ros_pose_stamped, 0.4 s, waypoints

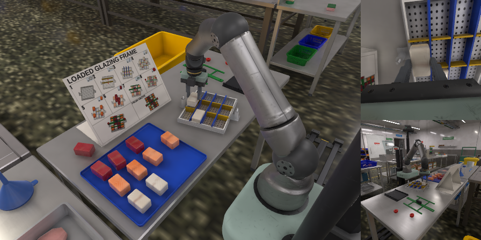R 554 -231 75, 0 0 -100, -96 -29 0, 41. Base. Camera -8 547 749, 48 -58 -65, -78 -63 -1
pose: {position: {x: 0.5536, y: -0.2310, z: 0.0754}, orientation: {x: 0.802, y: -0.598, z: -0.002, w: 0.001}}
gripper: {position: 0.0408}
base: {forward: 0.0000, left: 0.0000, turn_left: 0.000}

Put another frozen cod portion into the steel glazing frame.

pose: {position: {x: 0.5532, y: -0.2323, z: 0.0717}, orientation: {x: 0.802, y: -0.598, z: -0.002, w: 0.001}}
gripper: {position: 0.0387}
